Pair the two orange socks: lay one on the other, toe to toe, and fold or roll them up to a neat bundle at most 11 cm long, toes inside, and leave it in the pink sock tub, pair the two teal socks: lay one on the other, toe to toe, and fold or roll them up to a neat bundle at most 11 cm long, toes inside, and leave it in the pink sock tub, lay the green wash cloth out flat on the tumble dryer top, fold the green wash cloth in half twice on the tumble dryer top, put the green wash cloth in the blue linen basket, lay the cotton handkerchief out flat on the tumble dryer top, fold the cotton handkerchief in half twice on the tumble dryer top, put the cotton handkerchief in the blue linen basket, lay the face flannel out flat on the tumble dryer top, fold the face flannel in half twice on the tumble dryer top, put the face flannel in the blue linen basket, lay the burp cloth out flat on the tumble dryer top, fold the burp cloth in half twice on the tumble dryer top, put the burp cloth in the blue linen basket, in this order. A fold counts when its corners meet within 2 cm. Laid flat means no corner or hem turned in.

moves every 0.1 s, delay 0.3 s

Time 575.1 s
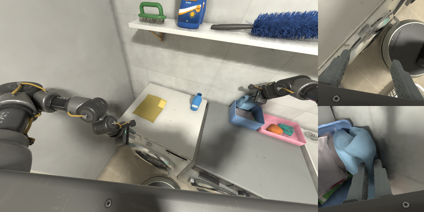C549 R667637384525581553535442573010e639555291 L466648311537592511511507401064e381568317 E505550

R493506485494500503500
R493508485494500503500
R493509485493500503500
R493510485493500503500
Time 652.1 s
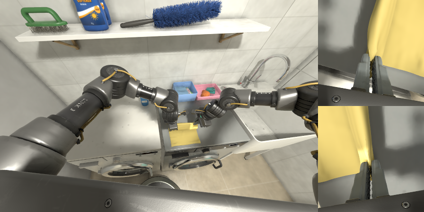C550 R561657344477596518488479597005e623559306 L525657340518596523512521403006e458563333 E505550

R502506485506500501500 L502506485506500501500
R502507485506500501500 L502507485507500501500
R502508485506500501500 L501508485507500501500
R502509486507500501500 L501509486507500501500
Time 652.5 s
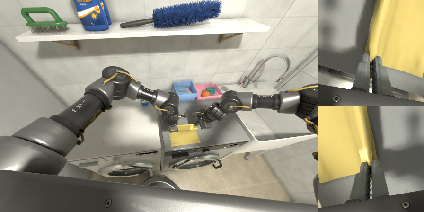C550 R561658341476595522488475596005e626561304 L525658337517595527512525404006e460565332 E505550

R501510487507500501500 L502510487507500501500
R502511487507500501500 L502511487507500501500
R502511487507500500500 L501511487506500501500
R501511488506500501500 L501511488506500501500
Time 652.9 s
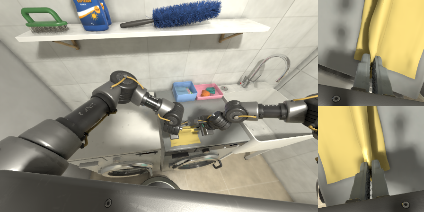C549 R562662335475592531489466593005e631565298 L526661331516592536512535407006e466568330 E505550

R501512489506500501500 L501512489506500501500
R501511490505500501500e506514487 L500512491505500501500
R501509493504500500500e504510491 L501509493503500500500
R500506496503500500500e503507494 L500506496502500500500
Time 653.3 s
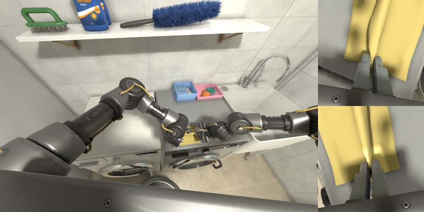C549 R562666330474588539489457590005e635572292 L526666326515588544511543410006e473573326 E505550

R500503498 L500503497
hold
hold
hold
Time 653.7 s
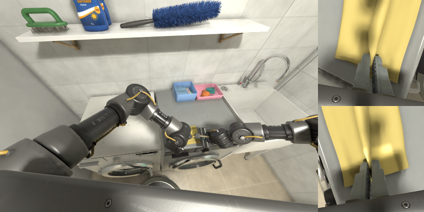C549 R563670327474586544489452587005e637577288 L527670323515586549511548413006e477578323 E505550

R500500499 L500500499
R500501498 L500501498
R500501498 Le504498498
L499500499
hold
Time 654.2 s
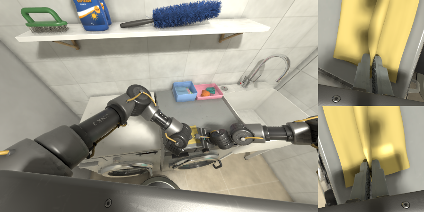C549 R563671327474586544489452587005e638577288 L527670322515586549511548413006e478578323 E505550

hold
R499500500500500500514 L500500500500500500514
R500500500500500500512 L500500500500500500511
hold
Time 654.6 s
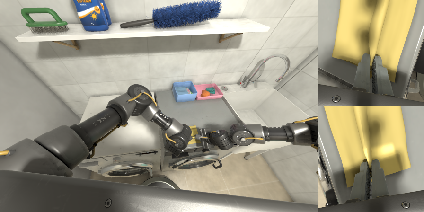C549 R563671326474586544489452587005e638578288 L527671322515586549511548413006e479578323 E505550

R500499499500500500497
hold
L500500500500500500496
hold
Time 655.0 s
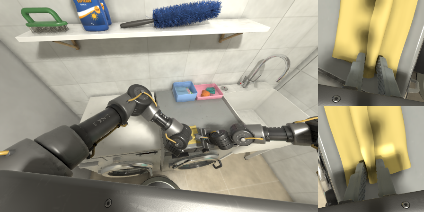C549 R563671326474586544489452587016e638578287 L527671322515586549511548413020e479578323 E505550

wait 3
R500500500500500500511 L500499499500500500511
R500499498498500500500 L500498497499500500500
R500498495496500500522 L500498495497500499521
R500497492495500499500 L500498492494500499500
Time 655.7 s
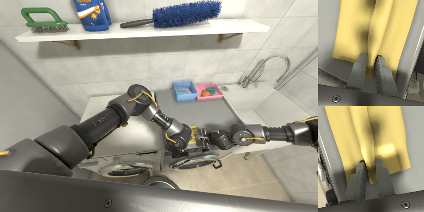C549 R563671326474586544489452587016e638577287 L527671322515586549511548413016e479578323 E505550

R501498490493500499505 L501498490493500499504
R501498489492500499500 L501498490492500499500
R501497490491500499500 L501497490491500499500
R501495493493500499500 L501495493493500499500
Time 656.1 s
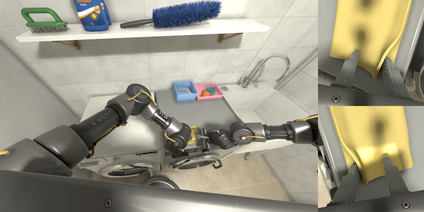C549 R563670324474588540489456589038e637576289 L527670320515588545511544411038e477577323 E505550

R500493497495500499500 L500493497495500500500
R500490498494500499500 L500489499495500500500
R501487499494500499500 L500486500494500499500
R500487500494500499500 L499488500494500499500
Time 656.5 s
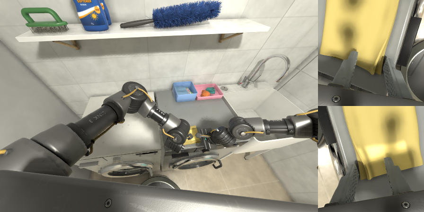C549 R564669320475592530489466593042e636572292 L528669316517592535512534407042e474576325 E505550

R499491500495500499500 L499491499496500499500
R499495500 L500495499498500500500
L501498500499500500500
L501500500
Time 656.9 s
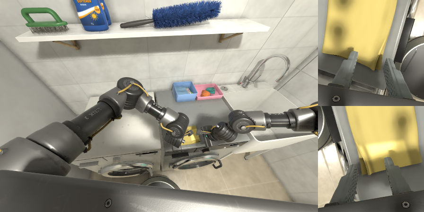C549 R564664320476594523488474596042e634566295 L528664315517594528512526404042e470573328 E505550

hold
R500500500500500500497 L499501500500500500497
R501502500499500499500 L498502499499500501500
R503504500497500498489 L497504499497500501492
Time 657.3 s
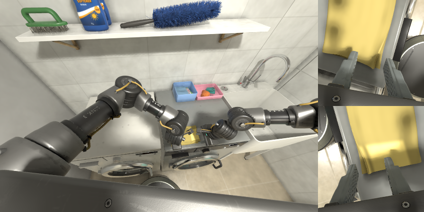C549 R564663320477595521488476596042e634565296 L528663315518595526512524404042e469572328 E505550

R505508500495500497500 L496508498494499502500
R505511500494501495496 L495512498492499503495
R504514500494501495500e485500514 L496514499493499503500
R502514500495501496500e486502512 L498514499494499502500
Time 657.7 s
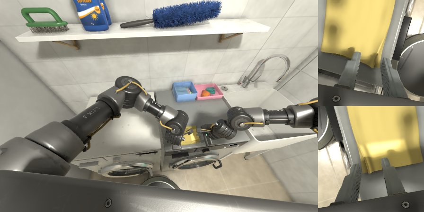C549 R565664320478596519488478597031e633565297 L527664315517596524512522403032e469572328 E505550

R501514500497500498500 L499514499
R500514499 L500513500499500501500
R501510499 L500510499
R500507499 L500507499
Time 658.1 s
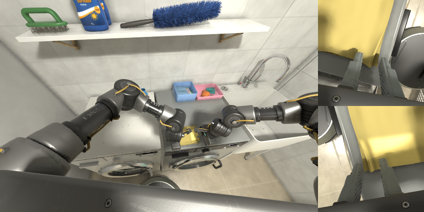C550 R566669320484598511488487598027e628566301 L526669314513598515513513402027e467576328 E505550

hold
hold
hold
R500500500
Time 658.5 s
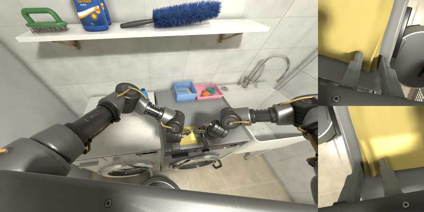C549 R566674320484598510488488598027e626569302 L526674314512598514513512402027e467579327 E505550

R500500500500500500497 L500500500500500500497
R500500501501500500500 L500500501501500500500
R500500502502500500500 L500500502502500500497
R500500502503500500500 L500500502503500500500e505496500
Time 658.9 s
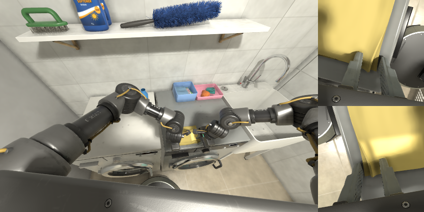C549 R566674320484598510488488598027e627569302 L526674314512598514513512402027e467579327 E505550

R500500502504500500497 L500500502504500500497
R500500502505500501500 L500499502505500501500
R499499503505500501497 L500499503505500501497
R499500502506500501500 L499500503506500501500
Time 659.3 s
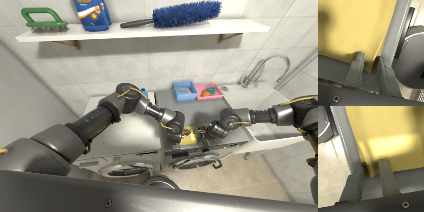C549 R566674320484598513488485598024e627569301 L526674315512598516513515402022e468579327 E505550

R499500502507500501497 L498500503507500501497
R500500502507500501500 L499500502507500501500
R499499503507500501497 L500499501507500501497
R500499502506500501500 L500499502506500501500
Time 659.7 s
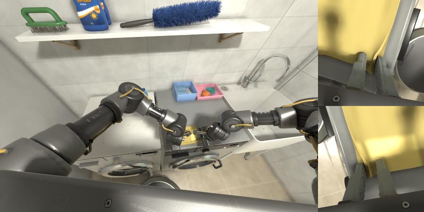C549 R566674322483597520488478597018e629571299 L525674316511597524512522403016e471578326 E505550

R500499502505500500497 L500499501505500500497
R500499501503500500500
R499500500501500500497 L500500500501500500497
hold
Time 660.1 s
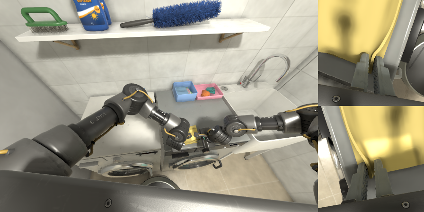C549 R566673323482594529488468594012e632573296 L525673317509594533512532406010e474578324 E505550

hold
hold
hold
R500498500 L499498501500500500508
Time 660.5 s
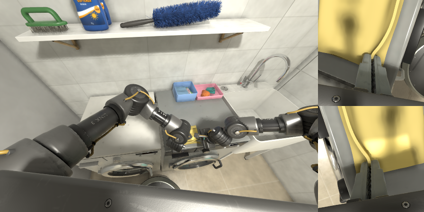C549 R566673323482593532488466593003e632574295 L525673317509593535512534407003e476578324 E505550

R499495501 L499496501
R499491503 L499492503
R499489504499500500500 L499489504499500500500
R500487505 L499487505
R499486506499500500500e496485507 L499486505499500500500
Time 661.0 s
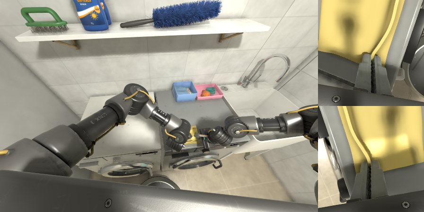C549 R566672323482593532488466593003e633573295 L525672317509593535512534407003e475578324 E505550

R499487507499500500500e497485507 L499487507499500500500
R498487507498500500500e497488506 L499487508498500500500
R499488508e496488506 L499488508
R499488509498500499500e496488507 L499488508499500500500
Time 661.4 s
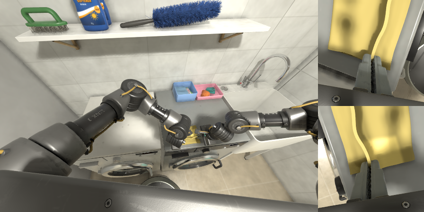C549 R566667325482594530488467594003e632569297 L525667320510594534512533406003e474574326 E505550

R499488508498500499500e497489506 L499488507498500500500
R499488506e497490504 L500488506
R500493501501500500500 L500493501501500500500
R500501495503500500500 L500500495504500500500
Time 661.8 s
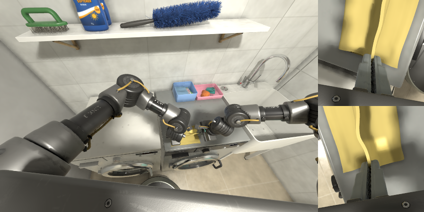C549 R565662329482594528488470595003e630563299 L524662323509594532512531406003e471570328 E505550

R501506491504500501500 L501506491504500500500
R502508490504500501500 L502509490504500501500
R502510490504500501500 L501510490504500501500
R501511490504500500500 L501511491504500500500
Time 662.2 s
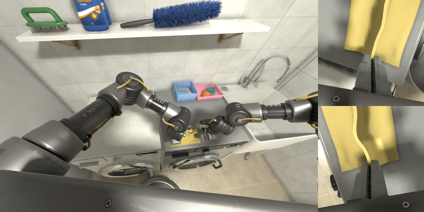C549 R565660328482594530488468594003e631562299 L525660323510594534512533406003e472568328 E505550

R501512491504500500500 L500512492503500500500
R500512493503500501500 L500512493503500500500
R500512494503500501500 L501512494503500500500
R500511495503500500500 L501511494503500501500
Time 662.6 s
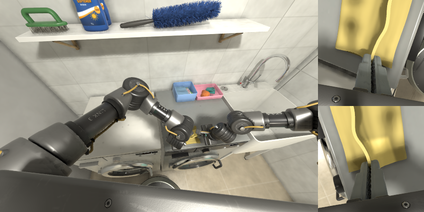C549 R566665324482592535488462592003e634567296 L525665319509592539512538408003e476572325 E505550

R501509497502500500500 L500508496
R500506498502500500500 L500506498502500500500
hold
hold
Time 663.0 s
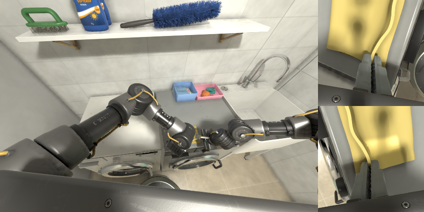C549 R566670322481590539488459590003e636573292 L525669317508590542511541410003e480576322 E505550

hold
R500500500
hold
R500502499502500501500 L500502499502500501500
R500503498503500501500 L500504498503500501500
hold
